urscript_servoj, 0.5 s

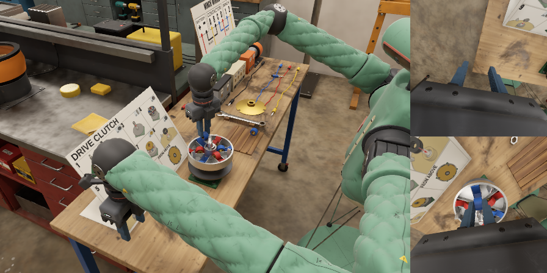R joints 114 2 -97 90 -66 84 -66, 647 281 162, -1 -1 -100, -47 -88 1, 17. L joints -1 104 12 97 105 -98 10, 612 725 197, 0 0 -100, 0 -100 0, 46. Torso joints 506. Base. Camera 253 1045 807, 36 -70 -61, -90 -44 -2
servoj([1.9954, 0.0264, -1.6992, 1.5685, -1.1455, 1.4644, -1.1587]) # right
rq_move(216) # right
servoj([-0.0246, 1.8205, 0.2036, 1.6935, 1.8361, -1.7030, 0.1720]) # left
rq_move(148) # left
set_torso([0.506])
set_base([0.000, 0.000, 0.0000])

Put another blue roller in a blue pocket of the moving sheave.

servoj([1.9863, 0.0222, -1.7079, 1.5721, -1.1600, 1.4447, -1.1361]) # right
rq_move(255) # right
servoj([-0.0231, 1.8197, 0.2034, 1.6935, 1.8361, -1.7037, 0.1717]) # left
set_base([0.000, 0.000, 0.0001])
